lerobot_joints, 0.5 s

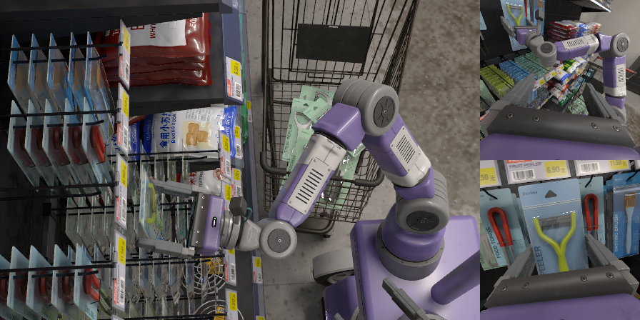R joints 12 25 53 106 32 -71 110, 585 -76 1347, 95 -16 28, -17 -99 1, 92. L joints -24 -45 -4 128 34 50 122, 234 89 1315, 51 -82 -26, -85 -52 -3, 94. Torso joints 183. Camera 448 274 2379, -2 -39 -92, -100 5 0
{"right_j1.pos": 11.5, "right_j2.pos": 25.1, "right_j3.pos": 53.3, "right_j4.pos": 105.7, "right_j5.pos": 31.5, "right_j6.pos": -70.7, "right_j7.pos": 110.1, "right_grip.pos": 98, "left_j1.pos": -24.2, "left_j2.pos": -45.0, "left_j3.pos": -4.4, "left_j4.pos": 127.5, "left_j5.pos": 33.7, "left_j6.pos": 49.5, "left_j7.pos": 121.8, "left_grip.pos": 100, "t1.pos": 182.5}

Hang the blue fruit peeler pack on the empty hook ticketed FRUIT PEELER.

{"right_j1.pos": 6.6, "right_j2.pos": 31.7, "right_j3.pos": 51.3, "right_j4.pos": 93.0, "right_j5.pos": 30.3, "right_j6.pos": -66.1, "right_j7.pos": 103.8, "right_grip.pos": 91, "left_j1.pos": -24.3, "left_j2.pos": -45.0, "left_j3.pos": -4.4, "left_j4.pos": 127.5, "left_j5.pos": 33.7, "left_j6.pos": 49.6, "left_j7.pos": 121.9, "left_grip.pos": 100, "t1.pos": 182.6}
